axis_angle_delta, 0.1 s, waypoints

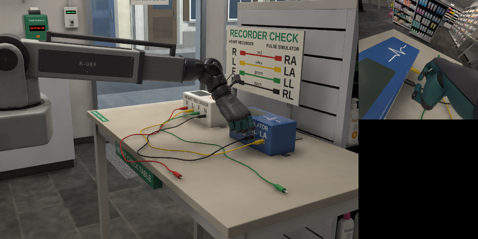R 693 -183 892, 26 -1 -96, -2 -100 0, 0, tips 16 36 104, 19 59 104, 7 33 70, -8 29 64, -18 31 56. Base. Camera -13 -1136 1270, 43 86 -27, 89 -45 0

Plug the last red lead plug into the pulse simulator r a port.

position: -3.8 -0.7 1.3; rotation: 0.00 0.00 -1.00 10.6; gripper: 0.4; thumb: 0.0 -0.5 0.0; index: -0.1 0.5 0.1; middle: 0.0 0.2 0.7; ring: 0.0 -0.1 0.6; little: 0.0 0.0 0.7
base: 0.0 0.0 0.0
